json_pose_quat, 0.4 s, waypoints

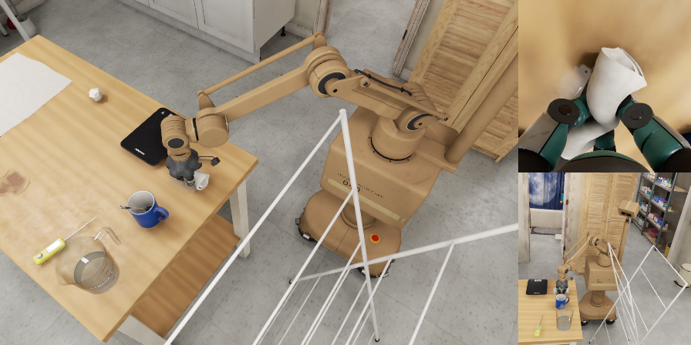R 556 -484 886, 0 0 -100, 100 2 0, 15, tips 0 -16 120, 16 9 123, -16 9 123. Camera 936 62 1855, -45 -32 -84, -57 82 0
{"arm": {"position": [0.556, -0.484, 0.886], "rotation": [0.003, 0.699, 0.715, 0.000], "gripper": 0.015, "thumb": [0.000, -0.016, 0.120], "index": [0.016, 0.009, 0.123], "middle": [-0.016, 0.009, 0.123]}}

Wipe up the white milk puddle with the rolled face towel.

{"arm": {"position": [0.510, -0.495, 0.884], "rotation": [-0.001, 0.700, 0.715, -0.001], "gripper": 0.000, "thumb": [0.000, -0.007, 0.114], "index": [0.002, 0.001, 0.114], "middle": [-0.003, 0.002, 0.113]}}
